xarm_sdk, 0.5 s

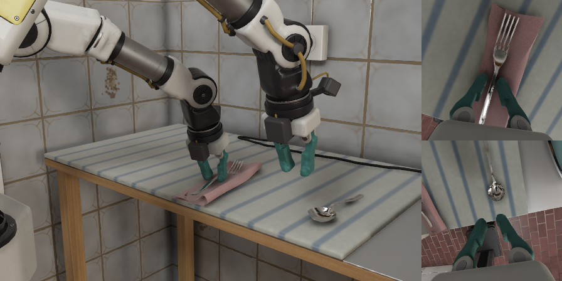R 520 -302 107, 30 1 -95, 2 -100 -1, 17. L 601 -62 21, 34 7 -94, 20 -98 0, 16. Camera -87 -669 320, 72 65 -24, 67 -75 -1
right.set_servo_cartesian([519.9, -302.1, 107.3, -179.5, -17.3, 1.0])
right.set_gripper_position(198)
left.set_servo_cartesian([601.0, -61.5, 21.2, 179.8, -20.1, 11.8])
left.set_gripper_position(194)

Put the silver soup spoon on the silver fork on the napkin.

right.set_servo_cartesian([560.2, -319.3, 75.3, -179.8, -17.5, 0.2])
right.set_gripper_position(461)
left.set_servo_cartesian([569.2, -37.9, 78.8, 180.2, -17.6, 10.1])
